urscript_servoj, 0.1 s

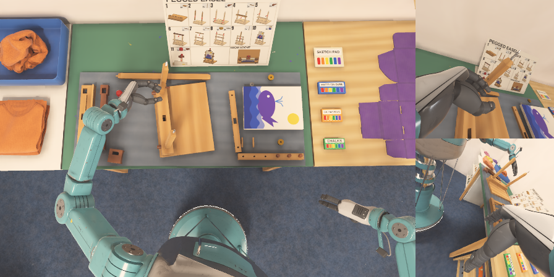R joints 44 71 -44 103 107 -69 -62, 410 -321 140, 0 0 -100, 16 99 0, 96, tips 15 -12 123, 21 106 124, 4 106 125. L joints 13 53 10 100 72 -55 62, 542 402 226, 40 -77 -50, -79 -56 24, 23, tips 15 -28 124, 24 -65 125, 7 -66 125. Torso joints 330. Base. Camera 306 129 1154, 16 6 -98, 37 -93 0
servoj([0.7602, 1.2424, -0.7631, 1.7923, 1.8622, -1.2082, -1.0838]) # right
rq_move(0) # right
set_thumb([0.015, -0.012, 0.123]) # right
set_index([0.021, 0.106, 0.124]) # right
set_middle([0.004, 0.106, 0.125]) # right
servoj([0.2195, 0.9249, 0.1723, 1.7394, 1.2609, -0.9640, 1.0906]) # left
rq_move(195) # left
set_thumb([0.015, -0.028, 0.124]) # left
set_index([0.024, -0.065, 0.125]) # left
set_middle([0.007, -0.066, 0.125]) # left
set_torso([0.330])
set_base([0.000, 0.000, 0.0000])

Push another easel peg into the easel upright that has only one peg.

servoj([0.3036, 0.9658, 0.0878, 1.9024, 1.1530, -1.0295, 1.2002]) # left
rq_move(194) # left
set_thumb([0.015, -0.027, 0.124]) # left
set_base([0.000, 0.000, -0.0002])
